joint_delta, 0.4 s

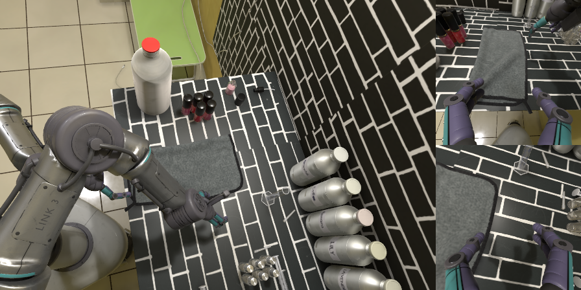R joints 108 -13 -47 115 131 -35 -11, 328 -373 870, 36 -35 -86, -46 -87 16, 60, tips 0 -36 96, 8 35 97, -8 36 97. L joints 61 -1 86 108 16 71 -24, 269 -165 898, 52 -59 -62, -75 -66 0, 60, tips 0 36 96, 8 -35 97, -8 -35 97. Torso joints 329. Camera 192 -315 1545, 38 3 -92, 51 -84 19

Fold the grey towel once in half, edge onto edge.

R438530506429530512499501t500499500i500500500m500500500 L500500500500500500500501t500500500i500500500m500500500
